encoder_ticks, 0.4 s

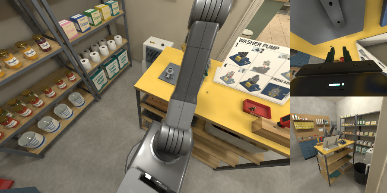R joints -12 49 77 -30 77 -43, 585 -53 976, -21 -54 -81, 93 -36 0, 26. Torso joints 487. Base. Head 29 54. Camera -104 35 1519, 51 28 -81, 48 -88 0
1906,2606,2929,1708,2923,1556,26,487,0,0,2048,2374,2667

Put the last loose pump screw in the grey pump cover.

1868,2576,3184,1453,2774,1635,26,487,0,0,2048,2372,2666
